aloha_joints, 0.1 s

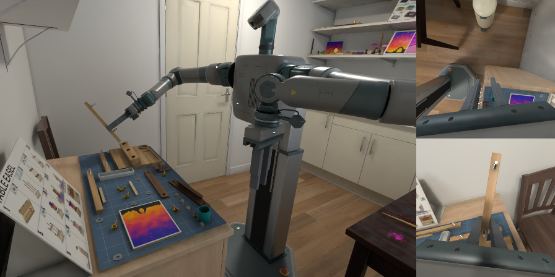R joints 70 80 -93 118 17 -40 -81, 647 -473 977, 82 0 -57, -21 -93 -30, 21. L joints 83 78 -83 137 89 -91 -16, 394 378 1017, 0 -1 -100, 97 26 0, 30. Torso joints 763. Base. Camera 827 788 1324, -51 -80 -31, -85 52 5
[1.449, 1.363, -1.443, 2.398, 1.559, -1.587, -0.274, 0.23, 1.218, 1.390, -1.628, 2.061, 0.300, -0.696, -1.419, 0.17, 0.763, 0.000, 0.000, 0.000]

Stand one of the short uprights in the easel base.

[1.449, 1.362, -1.444, 2.397, 1.558, -1.588, -0.274, 0.23, 1.068, 1.487, -1.623, 2.092, -0.240, -0.615, -1.211, 0.00, 0.763, 0.000, 0.000, 0.000]
